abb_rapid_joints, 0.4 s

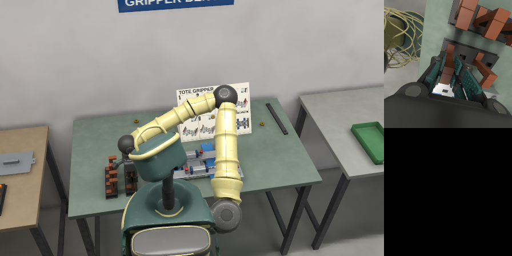R joints 119 10 79 125 111 71 13, 419 166 112, 1 0 -100, 100 9 1, 19. Torso joints 540. Base. Camera -804 13 1568, 73 -8 -68, -9 -100 2
MoveAbsJ [119.1,10.1,79.2,124.8,111.2,70.6,13.3], vmax, fine, tool0;
g_MoveTo 19.2;
Set_torso [540.4];
Set_base [0.0,0.0,0.0];

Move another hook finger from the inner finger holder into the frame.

MoveAbsJ [120.8,10.9,81.6,123.8,114.6,72.7,11.8], vmax, fine, tool0;
g_MoveTo 10.3;
